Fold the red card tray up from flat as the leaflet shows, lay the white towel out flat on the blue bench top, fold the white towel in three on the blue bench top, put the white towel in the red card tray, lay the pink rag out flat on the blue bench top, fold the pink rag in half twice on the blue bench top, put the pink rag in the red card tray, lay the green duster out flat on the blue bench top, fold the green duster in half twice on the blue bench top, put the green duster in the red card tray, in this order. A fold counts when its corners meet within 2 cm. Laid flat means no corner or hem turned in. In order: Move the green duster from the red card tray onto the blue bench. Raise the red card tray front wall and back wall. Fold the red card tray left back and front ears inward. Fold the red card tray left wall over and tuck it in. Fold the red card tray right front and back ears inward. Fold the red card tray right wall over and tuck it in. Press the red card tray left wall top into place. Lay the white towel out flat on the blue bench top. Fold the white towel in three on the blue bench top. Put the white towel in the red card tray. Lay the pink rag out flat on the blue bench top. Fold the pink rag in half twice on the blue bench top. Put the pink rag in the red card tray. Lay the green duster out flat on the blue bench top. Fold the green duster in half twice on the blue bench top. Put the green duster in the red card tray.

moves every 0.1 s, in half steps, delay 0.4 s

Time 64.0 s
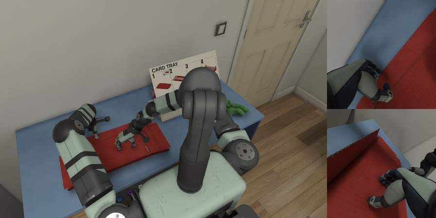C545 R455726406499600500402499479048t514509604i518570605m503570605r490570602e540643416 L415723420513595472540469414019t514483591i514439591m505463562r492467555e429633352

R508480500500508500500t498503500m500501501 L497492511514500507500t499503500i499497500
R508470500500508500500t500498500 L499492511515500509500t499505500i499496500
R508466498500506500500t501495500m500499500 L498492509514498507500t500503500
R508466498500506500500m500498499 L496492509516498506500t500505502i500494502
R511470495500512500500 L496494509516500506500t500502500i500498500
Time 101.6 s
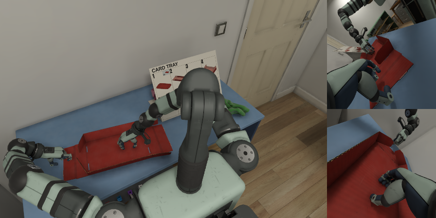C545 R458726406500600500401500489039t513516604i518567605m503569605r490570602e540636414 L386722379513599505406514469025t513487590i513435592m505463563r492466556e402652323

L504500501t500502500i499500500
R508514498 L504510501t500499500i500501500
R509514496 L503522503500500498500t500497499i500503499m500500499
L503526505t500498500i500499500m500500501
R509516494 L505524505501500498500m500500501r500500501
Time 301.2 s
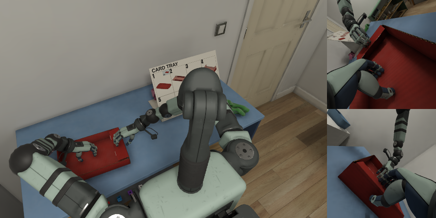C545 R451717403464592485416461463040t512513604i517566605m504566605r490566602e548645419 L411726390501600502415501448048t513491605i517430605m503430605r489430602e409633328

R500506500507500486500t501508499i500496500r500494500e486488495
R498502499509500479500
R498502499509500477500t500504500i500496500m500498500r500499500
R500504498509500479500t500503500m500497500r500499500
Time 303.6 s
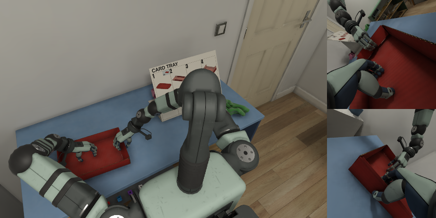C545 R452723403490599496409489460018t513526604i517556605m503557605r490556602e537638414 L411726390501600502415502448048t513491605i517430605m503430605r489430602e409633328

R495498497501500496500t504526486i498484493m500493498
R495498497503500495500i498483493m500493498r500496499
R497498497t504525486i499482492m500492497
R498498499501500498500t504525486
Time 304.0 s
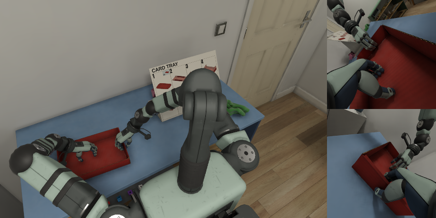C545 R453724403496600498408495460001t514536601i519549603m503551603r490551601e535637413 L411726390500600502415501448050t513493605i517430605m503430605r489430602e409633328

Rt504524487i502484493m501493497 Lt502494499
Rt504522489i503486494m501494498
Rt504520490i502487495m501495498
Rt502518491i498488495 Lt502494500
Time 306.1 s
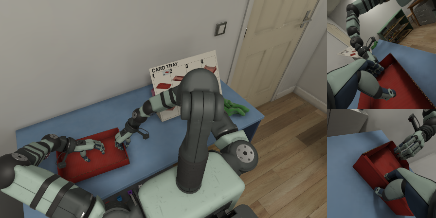C545 R453724403499600500408499460001t513535603i517549605m504549604r490550601e534635412 L428708380529596502416526452061t513498605i518423605m503423605r489423603e405627313

Rt500505498i500497499
Rt500503499m500499499 L502500500
L502502500
Rt500504499i500496499
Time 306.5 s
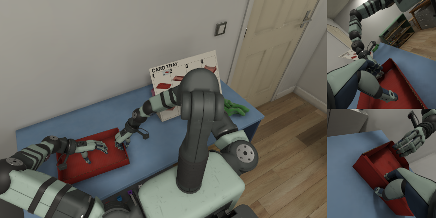C545 R453724403499600500408499460002t513534603i518549605m504549604r490550602e534636412 L429708379530595502416527453070t512502605i518419605m503419605r489419603e405627312

Rt500506498m500498500 L502500500
Ri500495498
Rm500497499 L502498500
hold
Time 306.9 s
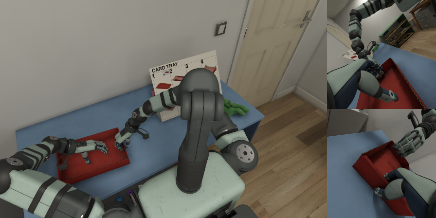C545 R453724403499600500408499460003t513534603i518549605m503549604r490549602e534636412 L429708379530595502416527453070t512502605i518419605m503419605r489419603e405627313

Ri499496499m500498499 Lt508496501i500496499m500499500
Lt531479499i501488496m500490500r500495499
Lt547455487i503472487m500474497r499483496
Lt541436471i504466479m500464490r498474491
Lt511430460i504474482m500464482r497471486
Lt488448467m500481488r497480488
Li501494494m500491492
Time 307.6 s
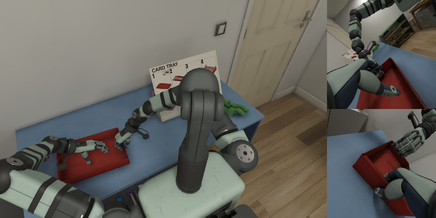C545 R453724403499600500408499460002t513534603i517549605m503549604r490549602e534636412 L428708379530595502416527453065t541486604i519407601m503409605r489413602e405627313

Lt492491494m500495495r499492492
Rt501505498 L504500499t494496499
Rt501504499 L523506500498504492500
L548516502496508484500r500498498
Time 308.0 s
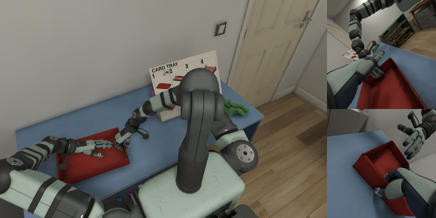C545 R453724403499600500408499460002t513534603i517549605m503549604r490549602e534636412 L428708379530595502416527453025t552416564i522381583m503376590r486384588e405627313

Rr499500500 L563520505493508481500t499499500i500500499
Rt500504499i500497499 L569522503493508479500
Rm500499500 L569522503494510477500i500501500
Rt500503499i500498499 L565522504494510477500t501500500i501500500
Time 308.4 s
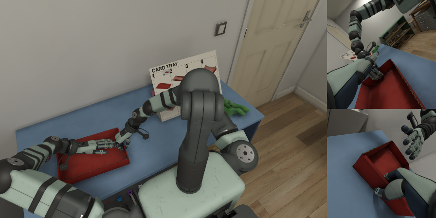C545 R453724403499600500408499460003t513533604i517548605m503549604r490549602e534636412 L433710379536593499417531455025t547413563i522379581m503372586r485379582e404630315

Rr501500500 L563524503495508479500t500500499i500500501
Rt500502500 L564524500495508481500t499500500
Rt500502499 L554526501496506484500t499500500
L536528503
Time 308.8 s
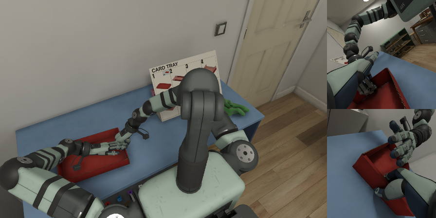C545 R453724403499600500408499460003t513533604i517549605m503549604r489550602e534636412 L448715380550586491420543458024t547413563i522380581m503372586r485378582e404640322

Rt500502499i500498500 L522528507t499499500i500499499
L518528508t499499500
Rt501506498i500496499m500498499 L514520507t501500500
L507508502t501500500i500499499
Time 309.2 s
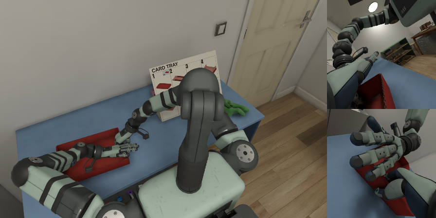C545 R453724403499600500408499460003t513533604i517549604m503549604r490550602e534636412 L459721381559580486423550460025t547413562i522380582m503372586r485378582e405649327

Lt499500500
Rt500505499i500497499 Lt499500500
hold
L506506500
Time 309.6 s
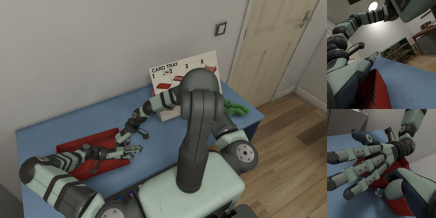C545 R453724403499600500408499460003t513533603i517548605m503549604r490550602e534636412 L462725382559580487423550460025t547413562i523378581m503372586r485378582e406652330

Rt500503499i500498499m500499500 L511514501
Rt500501500i500499500 L509514502
Rm500500501r500501500 L504510501
Rt501500500i500499500 L504510499
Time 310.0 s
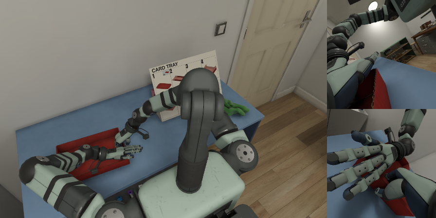C545 R453724403499600500408499460003t513533604i517548605m503549604r490550602e534636412 L462726382559580487423550460025t546413562i523378580m503372586r485378582e406653330

Ri500499500m500501500 L503512497
Rt500499500i500500499 L501514496
Ri500501500r500501500 L501516496
L501518496
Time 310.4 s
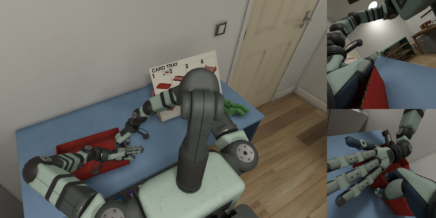C545 R453724403499600500408499460004t513533604i517549605m503550605r490550602e534636412 L463728383559580487423550461025t546413562i523378580m503372586r485378582e407655332

Rt500502499i500499500 L501522496t499500500
Rt500505498i500497499m500498500 L501526496
Ri500496499 L501528496
Rt501506499i500496499 L503528495t501500500
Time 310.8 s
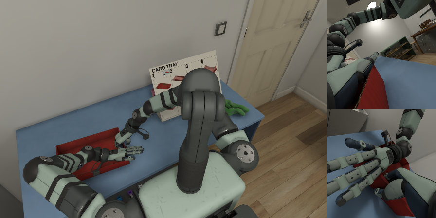C545 R453724403499600500408499460006t513532604i517551605m503551605r490551602e533636412 L462729383558580489423551462025t546413562i523378580m503372586r486378581e407655332

Rt501506498i500496499m500498499 Lt502500500r499501501
Rt501505499 L502528493
Rt501503499i500498499 Lt500500501
Rt500502500m500499500
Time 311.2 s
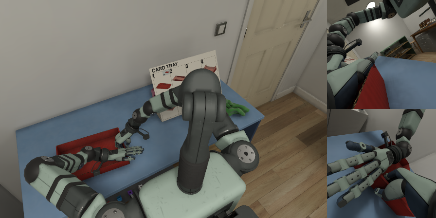C545 R453724403499600500408499460004t513533604i518549605m503550605r490551602e533636412 L462729384558581490422551463025t546413562i523378580m503372586r486378581e407655332

Rt500501500i500499500 L502524493t499500501
Rt500501500 L502512493t500501501
Rt500500499r500501500 L504500493
Rm501500500 L504486493t500500501
Ri499500500 L500474492494498500500t499499500
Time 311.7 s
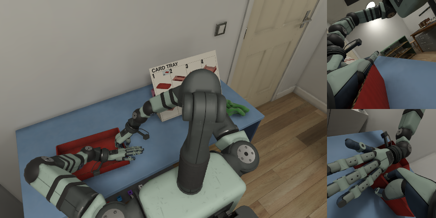C545 R453724403499600500408499460004t513533604i518549605m503550605r490551602e533636412 L462729384558581490422551463025t548413562i523378580m503372586r485378582e407655332

Rt500500501 L496462491498490509500e489458474
Rt500502500 L491454490501482518500
Rt500504499i500498499 L483454488501478520500
Rt500503499i501499500 L473456490503478520500
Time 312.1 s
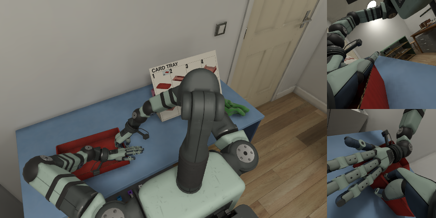C545 R453725403499600500408499460005t513532604i518549605m503550605r490552602e534636412 L462727383558580487423550461026t548414563i523378580m503372586r485379582e406652331

Rm499499500 L462456495503480520500
Rt500501500 L454456497501480520500
Rr500501500 L448456497501480520500
Rt500501500 L448458497501482520500
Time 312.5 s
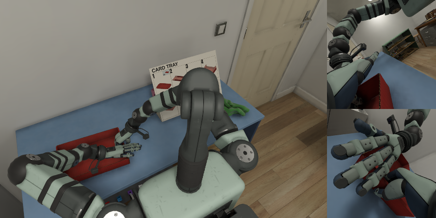C545 R453724403499600500408499460004t513533604i517549605m504550605r490552602e534636412 L459718381549587495423540450025t546413563i523378580m503372586r485379582e404638321

L446460497501482520500
Rt500501500 L443458496503480520500
Rr500501500 L442458492503480520500
L444458489501480520500
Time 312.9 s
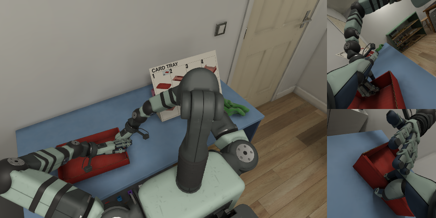C545 R453724403499600500408499460005t513532604i518550606m503550606r490553602e534636412 L447709381535594503427530439025t546413563i523378580m503372586r485379582e405626310

L445460493501480520500
Rt500500499 L452466500501484518500
L473480501501492512500
Rr500501500
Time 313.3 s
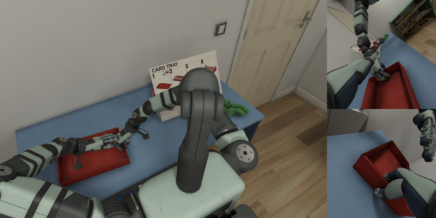C545 R453724403499600500408499460005t513532605i518550606m503550606r490554602e534636412 L433700380520598509433520429025t546413563i523378580m503372586r485379582e408618299

Rt500501500 L502500500500500500500
L504500499
Lt501500500i500502502
Lt512510506i499507508m500503503r501500500
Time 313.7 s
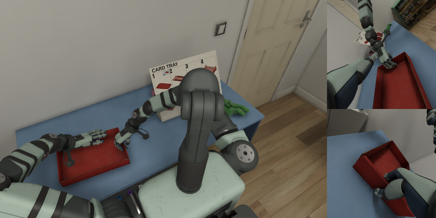C545 R453724403499600500408499460006t513531604i518550606m503550606r490554602e534636412 L425695380508599511438514423025t546413563i523378580m503372586r485379582e410614296

Lt519533520i497515514m500511509r502506506
Lt508558535i496522518m500525516r503515513
Lt477575537i496522515m500529515r503520515
Lt451571524i498516510m500527510r503523513
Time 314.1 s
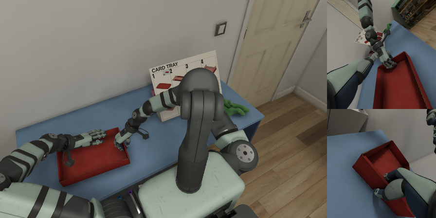C545 R453724403499600500408499460006t513531604i518550606m503550606r490555602e534636412 L425695380509599511438514423025t547413563i522379581m503372586r485379582e410614296

Lt455546509i499512506r502518509
Lt473525498m500508501
Lt490510497
R504498499t500504499 L503498497500496500500t496504498
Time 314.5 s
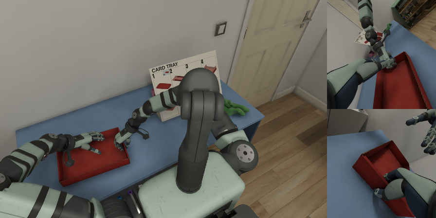C545 R453724403499600500408499460006t513531605i518550606m503550606r490555602e534636412 L425695380509599511438514423062t551475601i518402600m503398603r488395596e410614296

R509498496t501510497i499496498m501498499 L501494489504488499500t498502500r500501500
R515500494t502516494i499492497m501496498r500499500 L501490481508482498500
R522498490500498500500t502516494i499491497m501495498r500498500 L502488477508480498500
R530498488500496500500i500491497 L502490477507478496500e497514453
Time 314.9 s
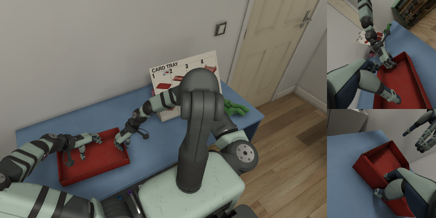C545 R453724403499600500408499460006t513531604i518550606m503550606r490555602e534636412 L425695380509599511438514422080t515510603i518411604m503410605r489409602e410614296

R538498488500494500500i500490496m500495498 L503490479507478496500
R542498487t501513495r500498500 L503492481506480499500
R539500492500496500500t500512495i499491496m500496498 L504494483506482499500
R536500497t500511495i499492497 L506496484506484499500e532450513
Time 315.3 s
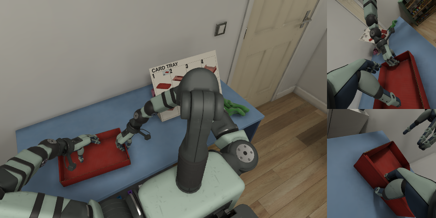C545 R456724402500600500409500459001t513535604i517549605m504549605r490554602e537634413 L424693376509598517450519416080t513511603i518411604m503410605r489410602e410616285

R539500499500498500500r500499500 L503494481506482499500e559408547
R545500499500496500500t501512495r500499500 L503490479506480499500e562420548
R549500498t501513495i500491497 L503490479507478496500e549448537
R549498498500498500500t501514494r500498500 L500492477507478496500e536466528
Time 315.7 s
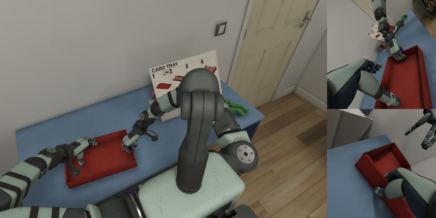C545 R464724400500600500410500456001t513535604i518549605m504549605r490552602e542632414 L425692372508597524464525410080t513511603i518411604m503410605r489410602e413613280

R547498498500496500500 L498492476508478498500e531474523
R545498499500496500500i499490496 L500492475508478498500e526478522
R535498499r500498500 L504494483506484499500e517486516
R518500499 L504496491
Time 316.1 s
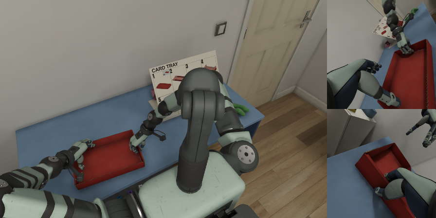C545 R474725400499600500411500455001t513535604i518549605m504549605r490551602e550630415 L425690368506596529478529407080t513511603i518411604m503410605r489410602e424599288

hold
hold
R500498498500498500500
R506498500500496500500r500498499
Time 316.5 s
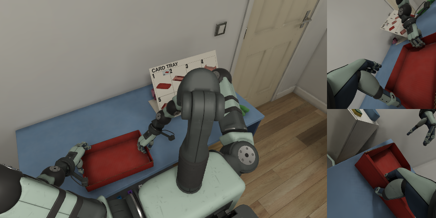C545 R482724400499600500412499453001t513535603i517549605m504549605r490549602e556629416 L425689364503594534491534406080t513511603i518411604m503410605r489410602e429595290

R513496503500496500500
R517496504500494500500
R517496504500494500500e513504503
R517498504500494500500
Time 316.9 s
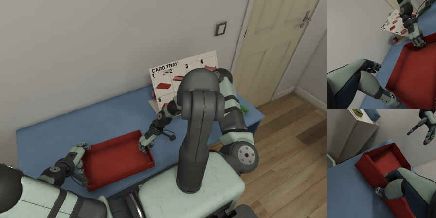C545 R482724400499600500412499452001t513535603i517549605m504549605r490549602e556629416 L424689364503594534491534406080t513511603i518411604m503410605r489410602e429595290

R515498502500494500500 L502500500
R511498501
hold
hold
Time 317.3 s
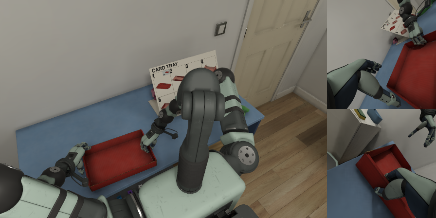C545 R485724401499600500414499449001t513535603i517549605m504549605r490548602e559629416 L424689364503594534491534406080t513511603i518411604m503410605r489410602e429595290

hold
hold
hold
R504498499
